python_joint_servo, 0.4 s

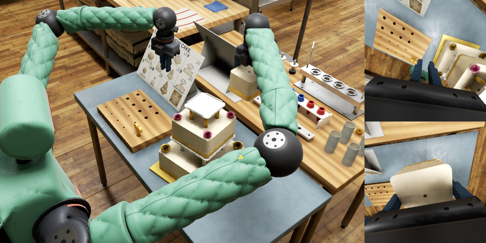R joints 114 22 -95 78 -70 97 -129, 859 -15 403, 1 0 -100, 10 -100 0, 102. L joints 117 55 -97 110 109 -99 71, 694 283 355, 0 0 -100, 26 -96 0, 16. Torso joints 540. Base. Camera 16 -749 1151, 45 60 -66, 81 -59 1
right.servo_j([1.989, 0.382, -1.664, 1.361, -1.223, 1.702, -2.255])
right.gripper.move(0.102)
left.servo_j([2.046, 0.962, -1.695, 1.921, 1.909, -1.725, 1.234])
left.gripper.move(0.016)
torso.move(0.540)
base.move(0.000, 0.000, 0.000)

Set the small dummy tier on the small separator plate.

right.servo_j([2.043, 0.439, -1.619, 1.579, -1.148, 1.712, -2.152])
right.gripper.move(0.088)
left.servo_j([2.046, 0.962, -1.695, 1.920, 1.909, -1.726, 1.233])
